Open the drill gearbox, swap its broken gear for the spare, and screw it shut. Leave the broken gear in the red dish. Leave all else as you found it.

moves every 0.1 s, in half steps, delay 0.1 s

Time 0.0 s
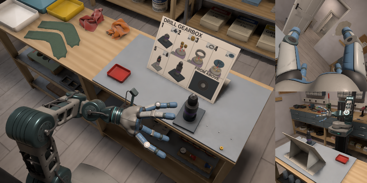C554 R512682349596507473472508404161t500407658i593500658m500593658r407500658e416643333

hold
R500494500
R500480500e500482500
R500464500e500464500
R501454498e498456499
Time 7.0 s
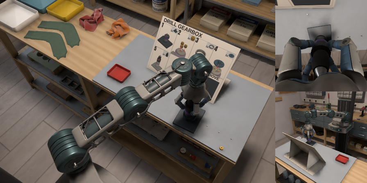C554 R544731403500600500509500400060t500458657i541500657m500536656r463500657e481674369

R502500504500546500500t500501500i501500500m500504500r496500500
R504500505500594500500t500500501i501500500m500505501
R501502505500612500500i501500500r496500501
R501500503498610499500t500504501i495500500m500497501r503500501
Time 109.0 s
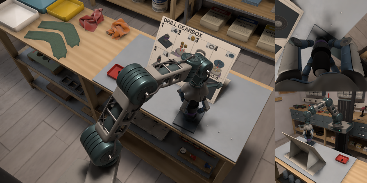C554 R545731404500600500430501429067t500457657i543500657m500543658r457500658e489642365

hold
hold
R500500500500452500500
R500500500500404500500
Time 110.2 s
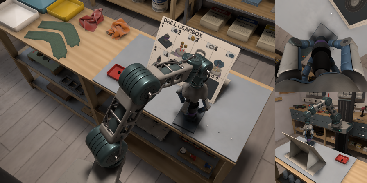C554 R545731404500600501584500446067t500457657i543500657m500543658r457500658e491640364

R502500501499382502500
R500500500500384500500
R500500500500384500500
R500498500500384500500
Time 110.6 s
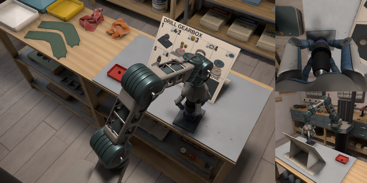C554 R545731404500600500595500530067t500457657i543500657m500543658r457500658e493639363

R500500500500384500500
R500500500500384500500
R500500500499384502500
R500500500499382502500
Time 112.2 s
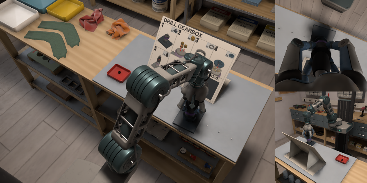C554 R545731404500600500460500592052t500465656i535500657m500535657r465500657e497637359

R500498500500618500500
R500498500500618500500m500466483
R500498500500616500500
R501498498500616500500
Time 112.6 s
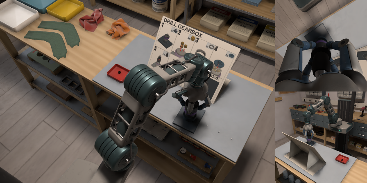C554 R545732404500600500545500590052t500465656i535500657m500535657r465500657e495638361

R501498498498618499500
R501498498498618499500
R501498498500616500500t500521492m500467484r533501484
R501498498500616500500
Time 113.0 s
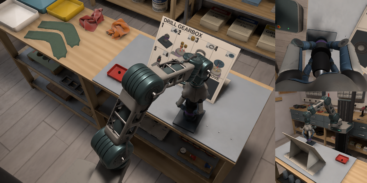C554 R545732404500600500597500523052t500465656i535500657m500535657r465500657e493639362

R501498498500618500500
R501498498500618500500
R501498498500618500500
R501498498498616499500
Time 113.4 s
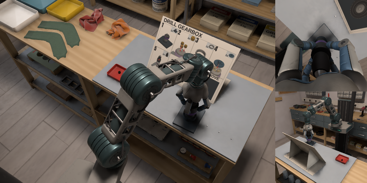C554 R545732404500600501580500440052t500465656i535500657m500535657r465500657e492639363

R499498497498616499500i467501484r533501484
R499498497500618500500
R499498497500618500500
R499498497500616500500
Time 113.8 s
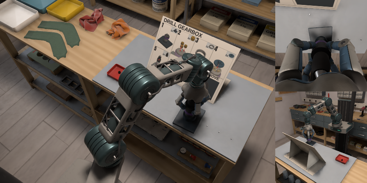C554 R545732404500600500505500400052t500465656i535500657m500535657r465500657e490640364

R499498497500612500500t500516494i474501489m500474489r525501489
R498498499500590500500t500505498i491500497m500491497r509500497
R498498499500562500500t500499500i501500500m500501500r499500500
R498498499500532500500t500497500i503500500m500503500r497500500
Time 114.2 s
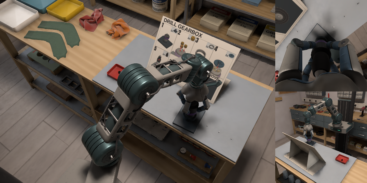C554 R545732404500600500437501423054t500464656i536500657m500536657r464500657e489641365

Rt500496500i505500500m500505500r495500500
R500500500500502500500t500494500i506500500m500506500r494500500
R500500500t500495501r496500500
Rt500498501
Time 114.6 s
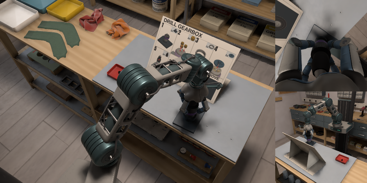C554 R545732404500600500430501429065t500458657i541500657m500542657r458500657e489641365

Rm500501500
hold
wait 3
R499500502500452500500e498504503
R499500502500402500500
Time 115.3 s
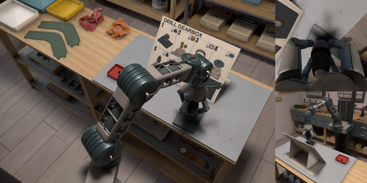C554 R545732404500600500433501426067t500457658i543500657m500543657r457500657e489641365

R500500500500384500500
R501500498500384500500
R500500500500384500500
R499500502500382500500
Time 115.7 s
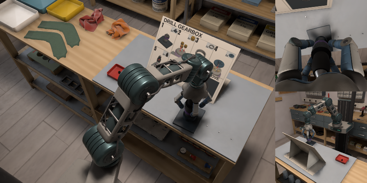C554 R545732404500600501512500401067t500457658i543500657m500543657r457500657e490641365

R502500501500382500500
R503500499500384500500
R500500500500384500500
R500498500500384500500
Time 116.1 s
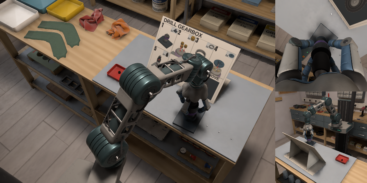C554 R545732404500600500584500445067t500457658i543500657m500543657r457500657e491640364

R500500500499384502500
R500500500499382502500
R500500500500382500500
R500500500500384500500e502496497
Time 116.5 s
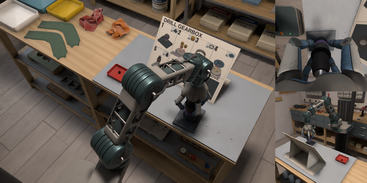C554 R545732404500600500595500530067t500457658i543500657m500543657r457500657e493639363

R500500500500384500500
R499500502500384500500
R501500498500384500500
R499500497499384502500
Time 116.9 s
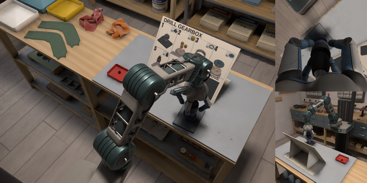C554 R545732404500600500539500592067t500457658i543500657m500543657r457500657e494638361

R500498500499384502500
R500498500500388500500t500505500i494500500m500494500r506500500
R500500500500410500500i490500500m500490500r510500500
R500500500500438500500t500505500i495500500m500495500r505500500
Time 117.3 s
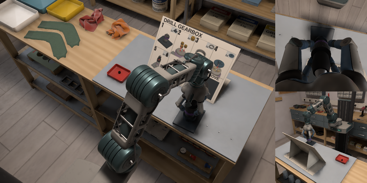C554 R545731404500600500457500591062t500460658i541500657m500541657r460500657e496637359

R500500500500468500500t500505500i495500500m500495500r501500500
Rt500505499i492500498m500493498r507500498
R500500500500498500500t500513495i478500492m500478492r522500492
Rt500521490i467500484m500466484r534500484
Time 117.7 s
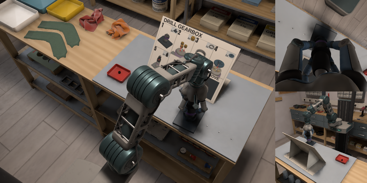C554 R545731404500600500439500580055t500463658i537500658m500537658r463500657e497637359

R500500500t500521491i467500484r534500484
R500500500500508500500
R500500500500544500500t500521491i466500483m500466483r535500483
R500500500500584500500t500522491i465500483m500465483
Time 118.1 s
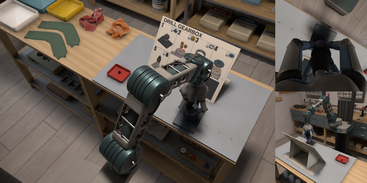C554 R545732404500600500444500583052t500464656i535500657m500535657r464500657e497637359

R500500500500604500500m500465482
R500500500498606499500
R500500500498606499500
R500500500500606500500
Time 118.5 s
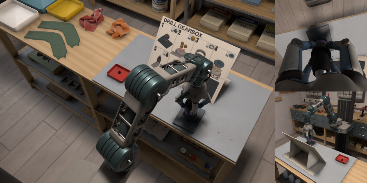C554 R545732404500600500506500600052t500464656i535500657m500535657r464500657e496637360

R500500500500606500500e487506511
R500500500500606500500
R500500500500606500500
R500500500500604500500
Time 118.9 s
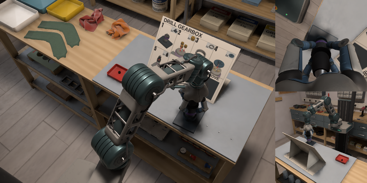C554 R545732404500600500582500558052t500464656i535500657m500535657r464500657e493638362

R500500500500606500500
R500500500500606500500
R500500500500606500500
R500500500500606500500
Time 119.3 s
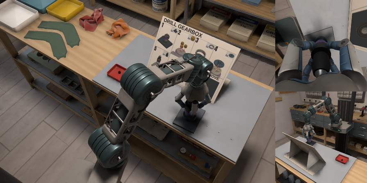C554 R545732404500600500598500482052t500464656i535500657m500535657r464500657e492639363

R498500499500606500500
R498500499500602500500
R500500500500580500500
R500500500500558500500
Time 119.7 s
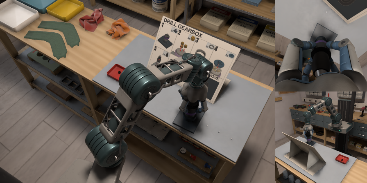C554 R545732404500600500559500419052t500464656i535500657m500535657r464500657e491640364

R500500500500540500500
R498500499500528500500
R498500499500522500500
R500500500500522500500
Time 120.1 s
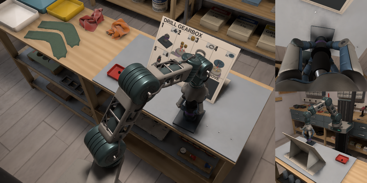C554 R545732404501600500534500406052t500464656i535500657m500535657r465500657e490640364

R500500500500522500500
R500500500500524500500
R500500500500524500500
R500500500500522500500
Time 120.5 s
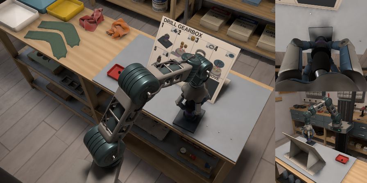C554 R545732404501600500517500402052t500464656i535500657m500535657r464500657e490641365

R500500500500522500500
R500500500500524500500i465501482r535501482
R500500500500524500500
R500500500500524500500
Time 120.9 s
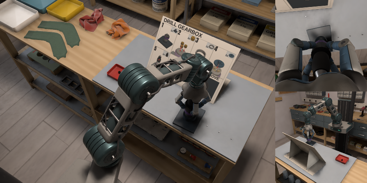C554 R545732404500600500501500400052t500464656i535500657m500535657r465500657e490641365

R500498500500526500500
R500498500500524500500
R500500500500518500500
R500500500500512500500
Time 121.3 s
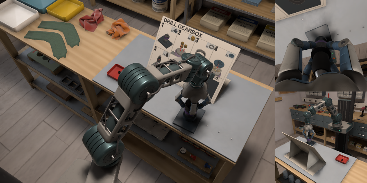C554 R545732404500600500485500401052t500464656i535500657m500535657r465500657e490641365

R500498500500510500500
R500498500500510500500i465501482r535501482
R500500500500510500500i465501482r535501482
R500500500500500500500t500521492i465501482r535501483
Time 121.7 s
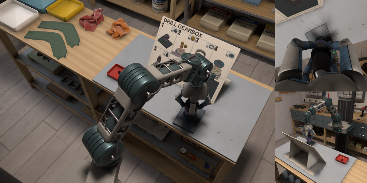C554 R545732404500600500480500402052t500465656i535500657m500535657r465500657e490641365

Ri465501482r535501483
Ri465501482r535501483
Ri465501482r535501483
Ri465501482r535501483
R500500500500502500500t500516494i473501488m500473488r527501488
Rt500506498i490500497m500490497r510500497
Rt500499500i501500500m500501500r499500500
Rt500497500i503500500m500503500r497500500
Rt500495500i505500500m500505500r495500500
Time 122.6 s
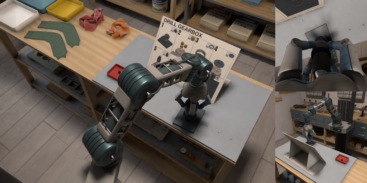C554 R545732404500600500481500402055t500463657i537500657m500536657r463500657e490641365

Rt500490500i510500500m500511500r490500500
Rt500492501m500509500
hold
R500496500i502500500r498500500
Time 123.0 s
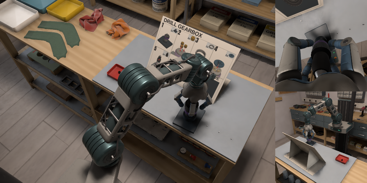C554 R545732404500600500481500402073t500454657i545500657m500546657r455500657e490641365

R500484500
R500468500t500499500i502500500m500501500r499500500
R500442500501500498500
R498418499502500497500t500494500i506500500m500506500r494500500
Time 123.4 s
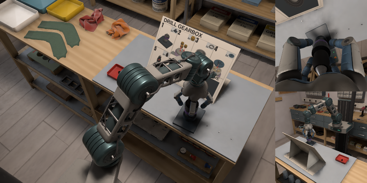C554 R545728404500600500480500402077t500453658i547500657m500548657r453500657e489640364

R491404492508500491500t500488500i512500500m500512500r488500500
R480404484513500482500t500495500i505500500m500505500r494500500
R459414471516500477500t500487500i513500500m500514500r486500500
R441430459516500477500t500495500i506500500m500506500r494500500
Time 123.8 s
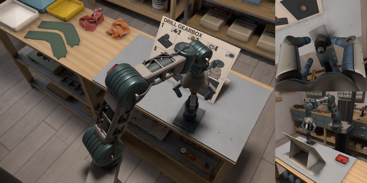C554 R543709403509599506481507402094t500444658i556500657m500556657r444500657e479634358

R431448451514500480500t500484500i516500500m500516500r484500500
R431462451512500484500t500495500i506500500m500506500r494500500
R447478464510500487500t500486500i515500500m500515500r485500500
R467492476505500491500t500484500i517500500m500517500r483500500
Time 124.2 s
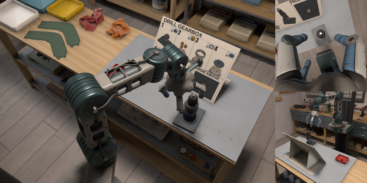C554 R530697393524595517483522404119t500431658i568500658m500568658r432500658e453627344

R487500490502500497500
hold
hold
hold
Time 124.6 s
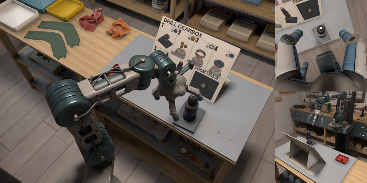C554 R525696390528594520484525405151t500415658i584500658m500584658r416500658e445627340

hold
hold
hold
hold
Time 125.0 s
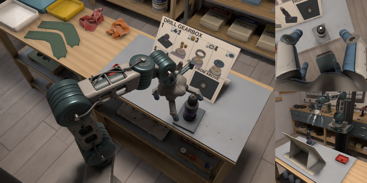C554 R525696390528594520484525405152t500414658i585500658m500585658r415500658e446627340

hold
hold
hold
hold
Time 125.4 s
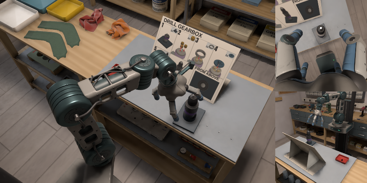C554 R525696390528594520484525405152t500414658i585500658m500585658r415500658e446627340

done
